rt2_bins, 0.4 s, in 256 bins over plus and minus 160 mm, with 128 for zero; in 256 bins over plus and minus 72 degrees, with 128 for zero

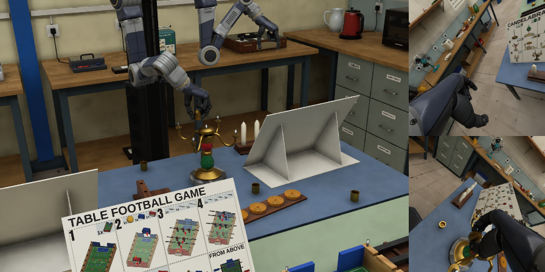R 443 -197 233, 0 0 -100, 38 92 0, 20, tips 14 28 124, 24 63 125, 6 63 125, -10 43 56, -22 42 51. L 304 400 367, 1 0 -100, -88 -47 0, 43, tips 15 -7 124, 15 -87 126, 6 -44 74, -10 -40 66, -21 -39 60. Base. Camera 1584 -1277 811, -66 64 -39, 71 71 -3

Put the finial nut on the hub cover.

0 173 112 137 128 128 128 241 128 128 128 128 128 128 128 128 128 128 128 128 128 128 128 128 128 128 128 128 128 141 128 128 128 128 128 128 128 128 128 128 128 128 128 128 128 128 128 128
